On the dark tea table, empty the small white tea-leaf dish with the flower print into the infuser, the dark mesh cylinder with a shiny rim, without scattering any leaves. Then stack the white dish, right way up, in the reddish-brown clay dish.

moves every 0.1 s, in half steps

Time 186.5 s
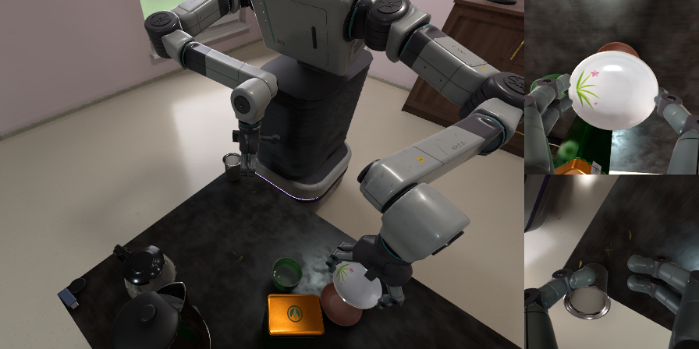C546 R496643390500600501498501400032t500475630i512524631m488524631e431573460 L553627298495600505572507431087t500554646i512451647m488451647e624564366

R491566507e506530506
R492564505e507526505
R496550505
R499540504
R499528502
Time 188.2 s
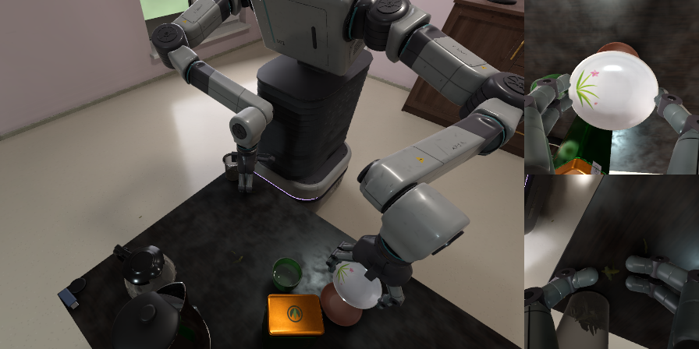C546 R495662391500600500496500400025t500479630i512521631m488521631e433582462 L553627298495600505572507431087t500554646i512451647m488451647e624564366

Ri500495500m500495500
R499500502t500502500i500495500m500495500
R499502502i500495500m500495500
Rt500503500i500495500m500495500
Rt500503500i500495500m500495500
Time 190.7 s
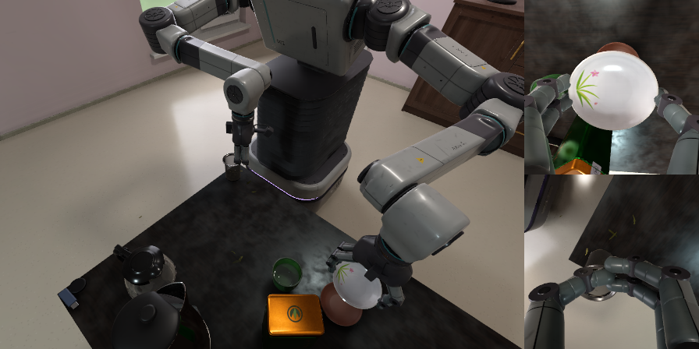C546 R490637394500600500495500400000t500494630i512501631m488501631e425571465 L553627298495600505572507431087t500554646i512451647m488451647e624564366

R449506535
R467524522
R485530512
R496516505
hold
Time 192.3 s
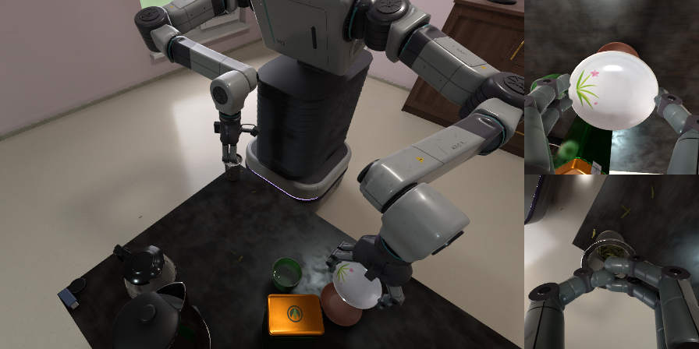C546 R482641399500600500495500400000t500494630i512501631m488501631e420573472 L553627298495600505572507431087t500554646i512451647m488451647e624564366

hold
hold
hold
hold
hold
hold
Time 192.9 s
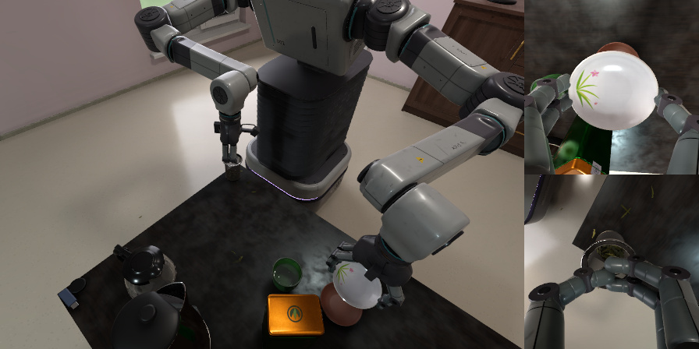C546 R482641398500600500495500400000t500494630i512501631m488501631e420573472 L553627298495600505572507431087t500554646i512451647m488451647e624564366

hold
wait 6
Rt500500499i500501499m500501499
Rt500491501i500510500m500511500
Rt500486500i500517499m500514499
Rt500486501i500517500m500514500
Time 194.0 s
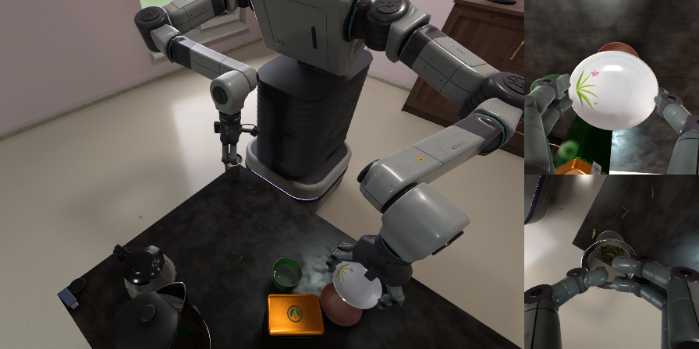C546 R482641398500600500495500400009t500485630i512512631m488510630e420573472 L553627298495600505572507431087t500554646i512451647m488451647e624564366

Rt500491500m500512500
Rt500496499
Ri500502500
hold
hold
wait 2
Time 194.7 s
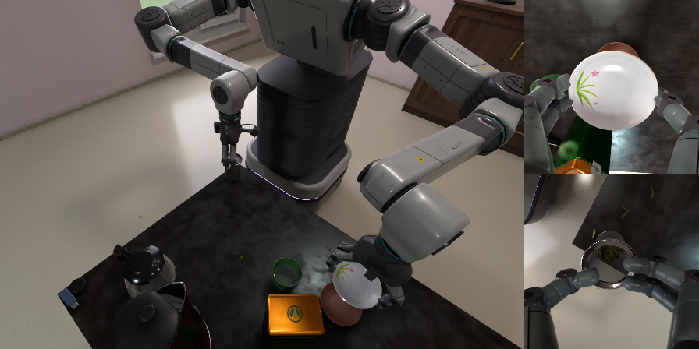C546 R482641398500600500495500400024t500479629i512520631m488520630e420573472 L553627298495600505572507431087t500554646i512451647m488451647e624564366

R518486492t500501500i500499499m500499500e514492479
R539474480500498500500i500499500
R556472469
R558486468
R550512473
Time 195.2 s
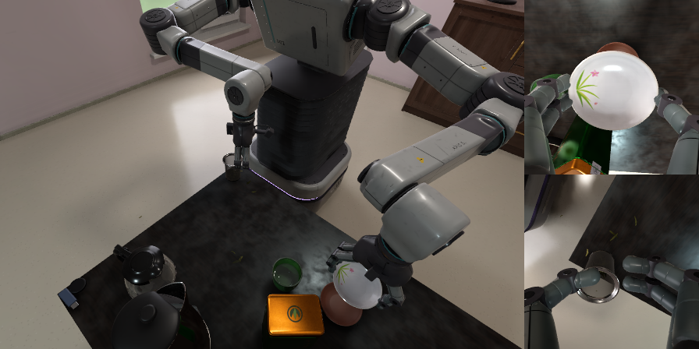C546 R493638392500600500496500400023t500480629i512519631m488519630e427571464 L553627298495600505572507431087t500554646i512451647m488451647e624564366

R535538481
R513558494e522526491
R501566503e513528500
R494564506e507528505
R494556506e507528505
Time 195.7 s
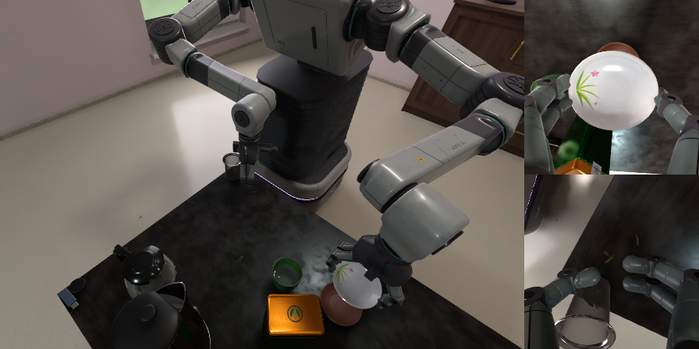C546 R496654391500600500496500400022t500480629i512519631m488519630e432578461 L553627298495600505572507431087t500554646i512451647m488451647e624564366

R496544505e508522503
R499532504
R501524503
R499518502
hold
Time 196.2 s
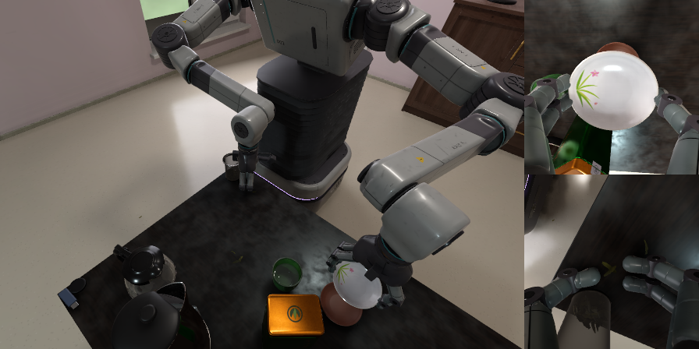C546 R495661391500600500496500400022t500480629i512519631m488519630e433582462 L553627298495600505572507431087t500554646i512451647m488451647e624564366

hold
hold
R499498502
hold
R499500502t500502500i500497500m500498500
Rt500504500i500495500m500495500
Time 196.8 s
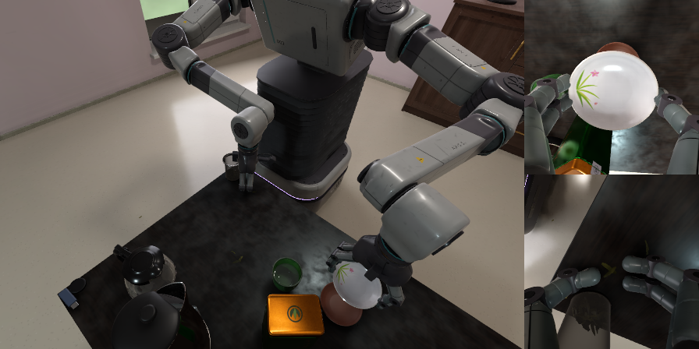C546 R495662391500600500496500400021t500480629i512518631m488518630e433582462 L553627298495600505572507431087t500554646i512451647m488451647e624564366

Ri500495500
Rt500504500i500495500m500495500
Rt500503500i500495500m500495500
Rt500503500i500495500m500495500
Rt500503500i500495500m500495500
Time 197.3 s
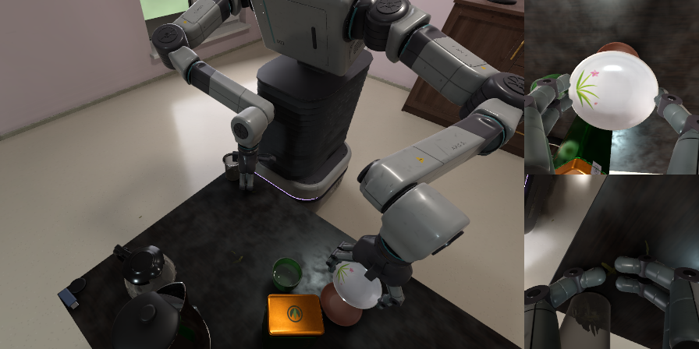C546 R495662391500600500496500400008t500486629i512511631m488511630e433582462 L553627298495600505572507431087t500554646i512451647m488451647e624564366

Rt500504500i500495500m500495500
Rt500504500i500495500m500495500
Rt500504500i500495500m500495500
R501498503t500504500
R501500503t500504500i500495500m500495500
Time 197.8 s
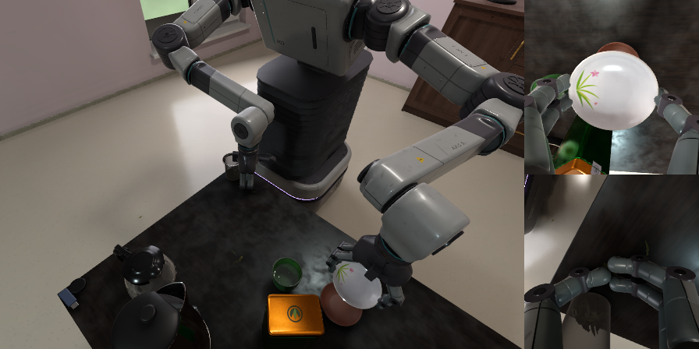C546 R495662391500600500496500400000t500491629i512504631m488505630e433582462 L553627298495600505572507431087t500554646i512451647m488451647e624564366

Rt500504500i500495500m500495500
R499502502t500504500
Rt500505500
hold
Rt500505500
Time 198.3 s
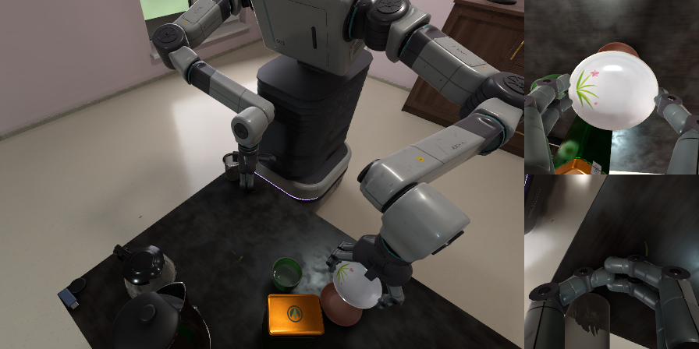C546 R495662391500600500496500400000t500494630i512501631m488502631e433582462 L553627298495600505572507431087t500554646i512451647m488451647e623564366

Rt500501499i500498499m500498499 L499496502
Rt500503497i500496498m500496498
hold
hold
hold
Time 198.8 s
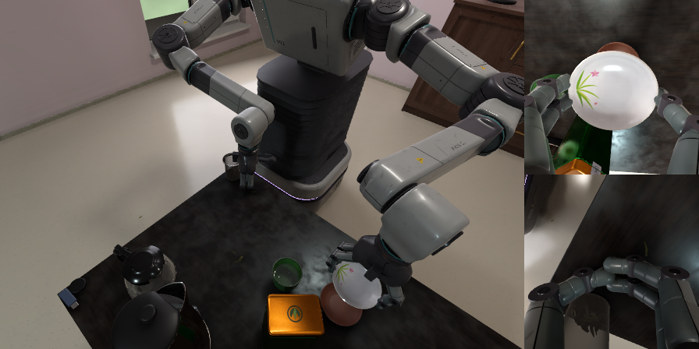C546 R495662391500600500496500400000t500494629i512500631m488501631e433582462 L553627298495600505572507431087t500554646i512451647m488451647e623564366

R499490504
R498482506
R499474504501500498500
R501468503i500497498
R502458501
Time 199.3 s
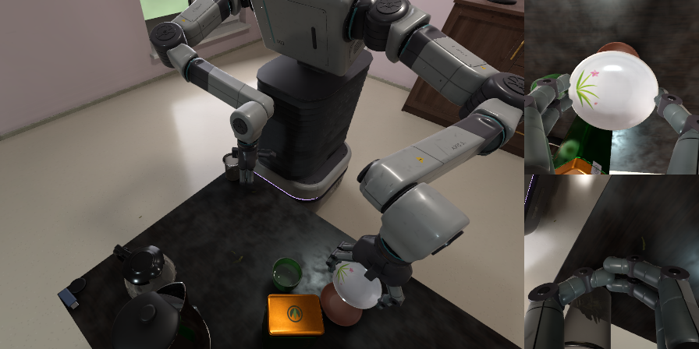C546 R495657391500600500496500400000t500494629i512500631m488501631e432581462 L553627298495600505572507431087t500554646i512451647m488451647e624564366

R502452501
R503442499
R502434501e497470490
R504426501
R497428503
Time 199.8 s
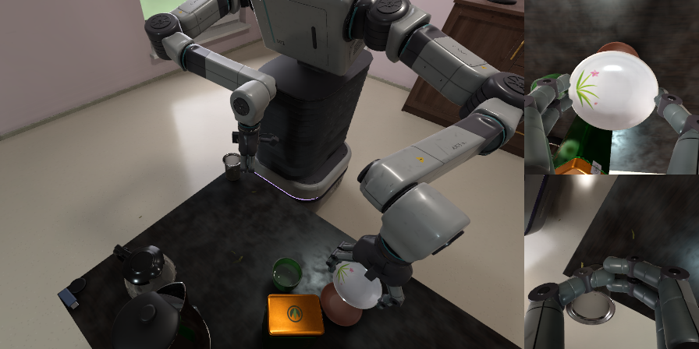C546 R496642391500600500496500400000t500494629i512500631m488501631e430574461 L553627298495600505572507431087t500554646i512451647m488451647e624564366

R480446514
R456468527
R441488534
R441500534
R458516527e475502529
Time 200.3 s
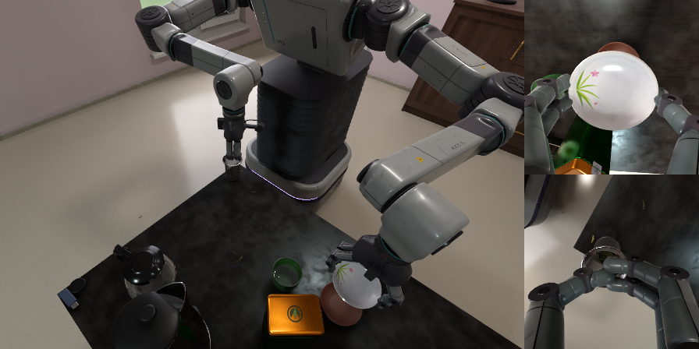C546 R484637397501600500496500400000t500494629i512500631m488501631e422572469 L553627298495600505572507431087t500554646i512451647m488451647e623564366

R475528516
R491524507
R497508503
hold
hold
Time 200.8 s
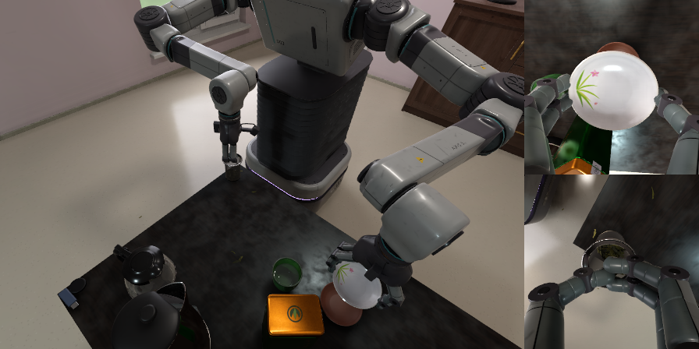C546 R482641399500600500496500400000t500494629i512500631m488501631e420572472 L553627298495600505572507431087t500554646i512451647m488451647e624564366

hold
hold
hold
hold
hold
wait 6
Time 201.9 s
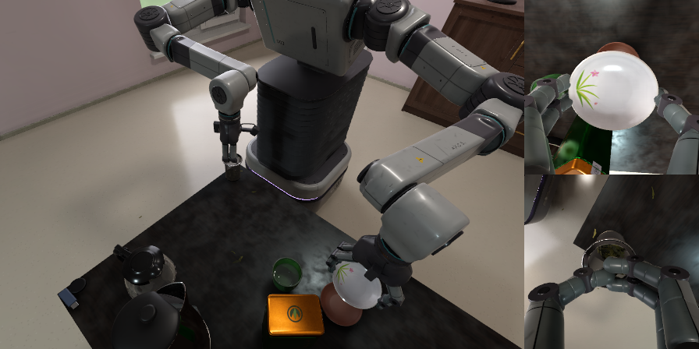C546 R482641399500600501496501400000t500494629i512500631m488501631e420572472 L553627298495600505572507431087t500554646i512451647m488451647e624564366

hold
hold
hold
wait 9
Rt500501499i500500499m500500499
Rt500494500i500509500m500508500
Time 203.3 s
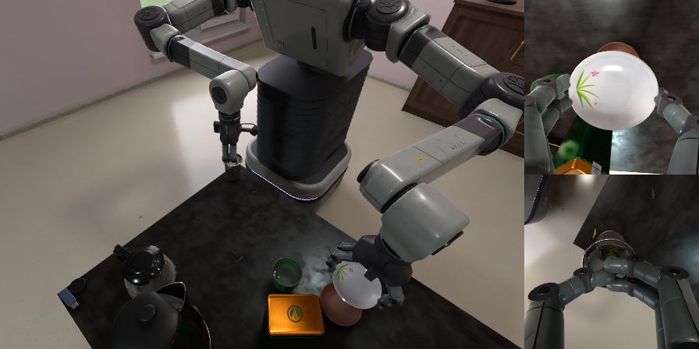C546 R482641399500600501496501400000t500494629i512501631m488501631e420572472 L553627298495600505572507431087t500554646i512451647m488451647e624564366

Rt500487501i500517500m500514499
Rt500486502i500517500m500517500
Rt500490500
hold
hold
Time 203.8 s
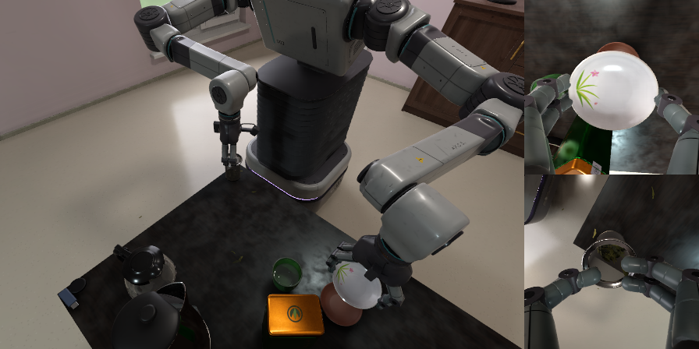C546 R482641399500600501496501400021t500480630i512518631m488518631e420572472 L553627298495600505572507431087t500554646i512451647m488451647e624564366

hold
hold
hold
hold
hold
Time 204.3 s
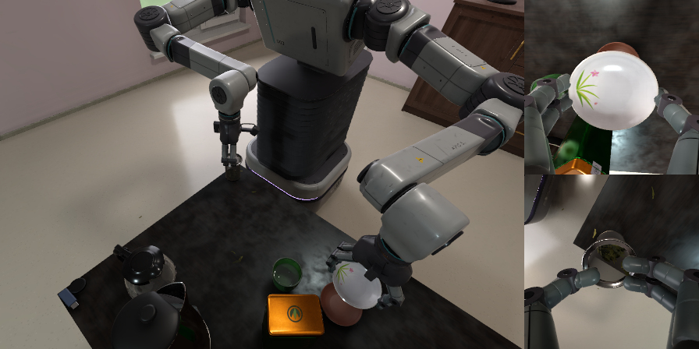C546 R482641399500600501496501400023t500479629i512519631m488519631e420572472 L553627298495600505572507431087t500554646i512451647m488451647e624564366

R517486487500498500500t500503500i500498500m500498500
R534478470499494502500t500503499i500499499m500499499
R550476456499490502500t500504499i500497499m500497499
R553486453500490500500t500500499i500499500m500499500
R556490450498490499500t500501500i500499500m500498500e556494446
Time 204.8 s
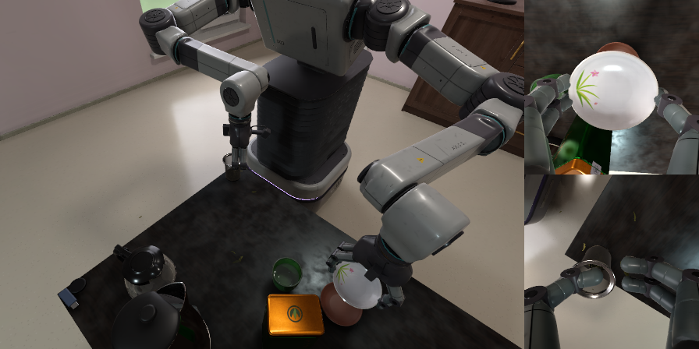C546 R491638391500600501501501400018t500483629i512517630m488517630e427572463 L553627298495600505572507431087t500554646i512451647m488451647e624564366

R553496453498490499500t500502499i500498499m500498499
R541516462497492501500i500498499m500498499
R531540473500494500500t500499500i500500501m500500501
R516560486t500501500i500499500m500499500
R505566498t500499502i500501501m500500501
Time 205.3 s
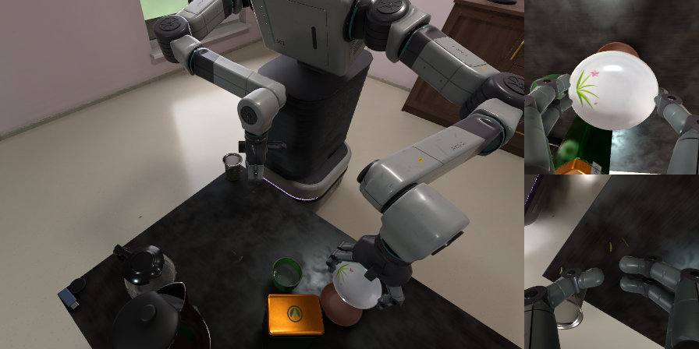C546 R501645382500600501507501400016t500483628i512516630m488516630e439574455 L553628298495600505572507431087t500554646i512451647m488451647e623564366

R501566504
R499556502t500499501e513524500
R499542502
R499532502
R499524502
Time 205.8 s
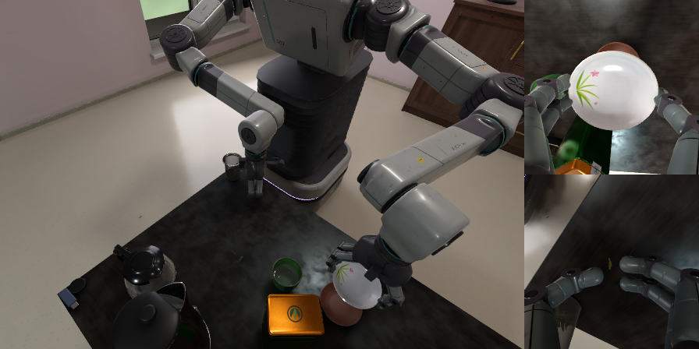C546 R501659382500600501507501400016t500483630i512516630m488516631e441580455 L553627298495600505572507431087t500554646i512451647m488451647e624564366

R499518502
hold
hold
hold
hold
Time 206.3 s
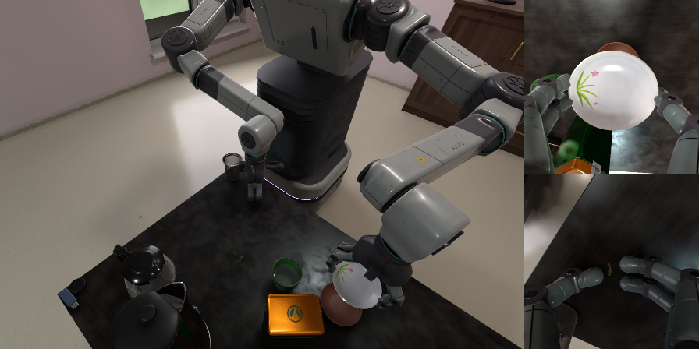C546 R501661382500600501507501400016t500483630i512516630m488516631e442581455 L553627298495600505572507431087t500554646i512451647m488451647e624564366

hold
R499498502
R499500502t500502500i500499500m500498500
Rt500505500i500495500m500495500
R501498503t500505500
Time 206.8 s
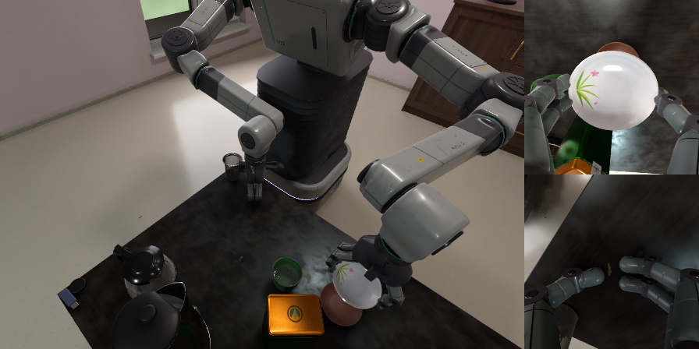C546 R501662382500600501507501400014t500485630i512515630m488515631e442582455 L553627298495600505572507431087t500554646i512451647m488451647e624564366

Rt500504500i500495500m500495500
Rt500504500i500495500m500495500
Ri500495500m500495500
Rt500503500i500495500m500495500
Rt500504500i500495500m500495500
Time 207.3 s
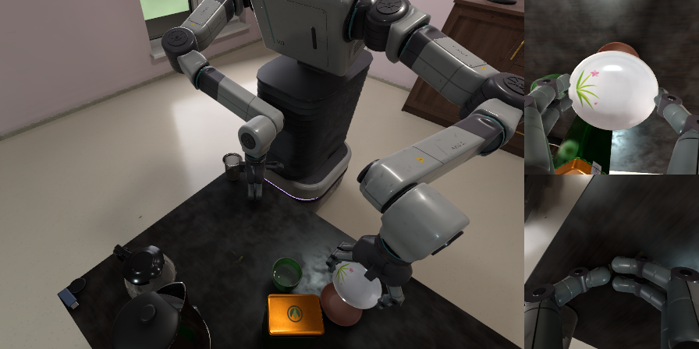C546 R501662382500600501507501400000t500490630i512508630m488507631e442582455 L553627298495600505572507431087t500554646i512451647m488451647e624564366

R499498502t500504500
R499500502t500500499i500499499m500499499
R499502502t500502498i500498499m500497499
Rt500503498i500497499
Rt500503499m500497499
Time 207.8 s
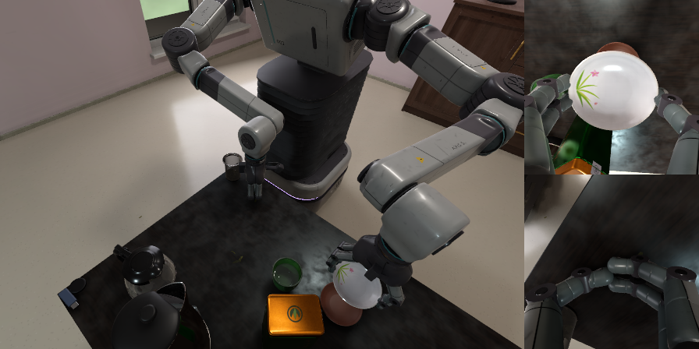C546 R501662381500600500507500400000t500493628i512504630m488503630e442582455 L553627298495600505572507431087t500554646i512451647m488451647e624564366

hold
hold
hold
R501490504
R501482504498500499500
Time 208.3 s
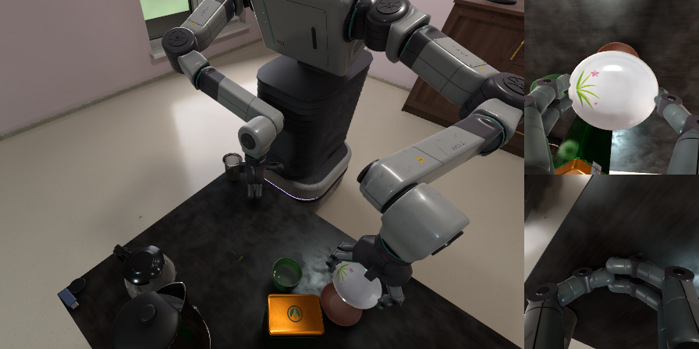C546 R501662382500600501507501400000t500494629i512503630m488503630e442582455 L553627298495600505572507431087t500554646i512451647m488451647e623564366

R499474502
R499472502
R499468502
R499462502
R499454502
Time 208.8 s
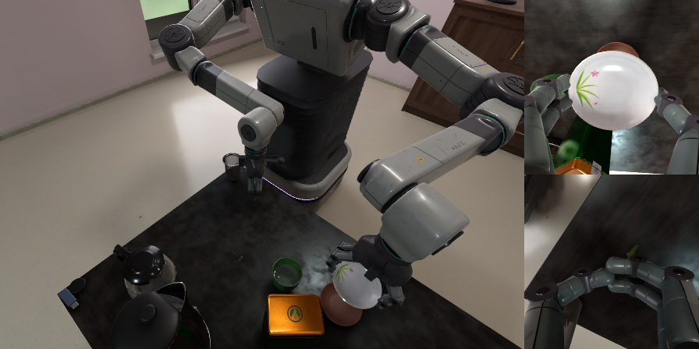C546 R501655382500600500507500400000t500494629i512503630m488503630e440579456 L553627298495600505572507431087t500554646i512451647m488451647e624564366

R501448503
R499438502e494472494
R499434502
R493434508
R485442518
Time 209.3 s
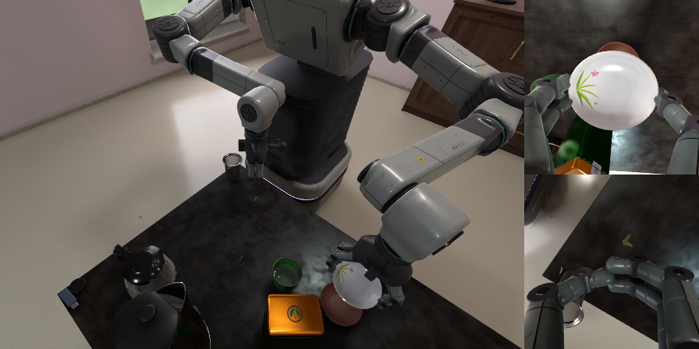C546 R500641382500600499507499400000t500494629i512503630m488503630e437573455 L553627298495600505572507431087t500554646i512451647m488451647e624564366

R468462531
R457484542
R451496548e452496540
R451498548
R449500548
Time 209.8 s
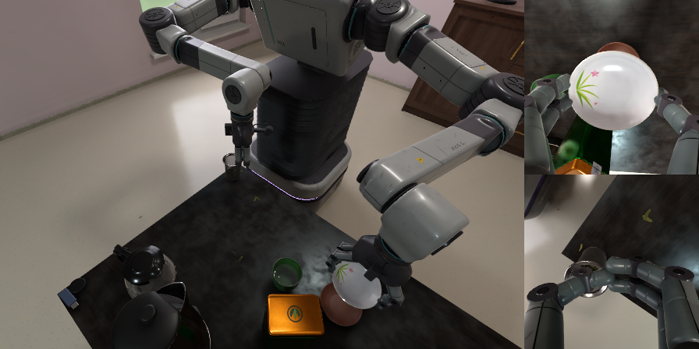C546 R490636392500600499507499400000t500494629i512503630m488503630e425570464 L553627298495600505572507431087t500554646i512451647m488451647e624564366

R454504545
R467516533
R482528519
R495522509
R499506504
